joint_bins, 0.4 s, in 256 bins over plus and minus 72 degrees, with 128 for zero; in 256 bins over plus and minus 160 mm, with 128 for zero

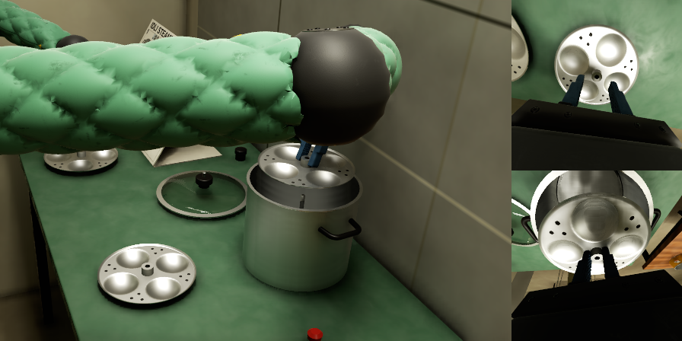R joints 102 36 -108 91 -66 96 -140, 778 -175 1008, -37 -8 -92, 22 -98 0, 21. L joints 70 82 -90 134 -107 78 -125, 498 398 847, 0 0 -100, 0 -100 0, 46. Torso joints 666. Base. Camera 190 -975 1485, 46 76 -46, 88 -48 7

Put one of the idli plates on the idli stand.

125 128 126 128 125 124 128 0 128 128 128 128 128 128 128 106 130 128 128 128
